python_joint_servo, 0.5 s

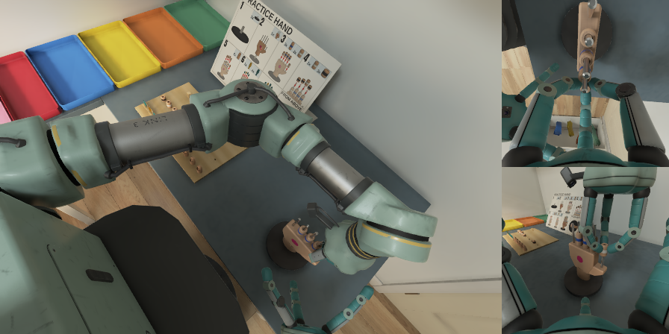R joints -26 41 -10 141 48 -12 109, 357 -147 164, 76 64 0, 56 -66 -50, 142, tips 0 -109 127, 96 55 129, -96 55 129. L joints 85 -8 -85 83 -135 117 88, 422 -145 156, 0 0 -100, 81 58 0, 11, tips 0 14 146, 12 -7 146, -12 -6 146. Torso joints 358. Base. Camera 199 -54 690, 38 29 -88, 75 -65 11
right.servo_j([-0.459, 0.722, -0.180, 2.462, 0.841, -0.217, 1.902])
right.gripper.move(0.142)
right.move_thumb(0.000, -0.109, 0.127)
right.move_index(0.096, 0.055, 0.129)
right.move_middle(-0.096, 0.055, 0.129)
left.servo_j([1.480, -0.146, -1.484, 1.454, -2.354, 2.040, 1.528])
left.gripper.move(0.011)
left.move_thumb(0.000, 0.014, 0.146)
left.move_index(0.012, -0.007, 0.146)
left.move_middle(-0.012, -0.006, 0.146)
torso.move(0.358)
base.move(0.000, 0.000, 0.000)

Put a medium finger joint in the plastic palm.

right.move_index(0.095, 0.055, 0.129)
right.move_middle(-0.095, 0.055, 0.129)
left.servo_j([1.478, -0.149, -1.485, 1.457, -2.356, 2.040, 1.534])
left.gripper.move(0.000)
left.move_thumb(0.001, 0.009, 0.144)
left.move_index(0.002, -0.002, 0.140)
left.move_middle(-0.004, -0.003, 0.143)
